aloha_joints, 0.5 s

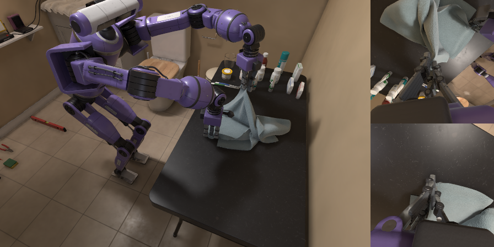R joints 133 46 -115 81 -69 59 46, 670 -38 23, 1 1 -100, -16 99 1, 0. L joints 132 55 -88 61 102 -89 -8, 767 156 220, 7 0 -100, -67 -74 -5, 0. Torso joints 304. Camera 811 -735 833, -26 64 -72, 93 38 0
[2.304, 0.966, -1.530, 1.065, 1.779, -1.546, -0.136, 0.00, 2.325, 0.796, -2.008, 1.413, -1.204, 1.029, 0.798, 0.00, 0.304]

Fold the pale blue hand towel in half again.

[2.305, 0.967, -1.530, 1.065, 1.779, -1.546, -0.138, 0.02, 2.414, 0.842, -1.966, 1.400, -1.143, 1.149, 0.628, 0.01, 0.304]
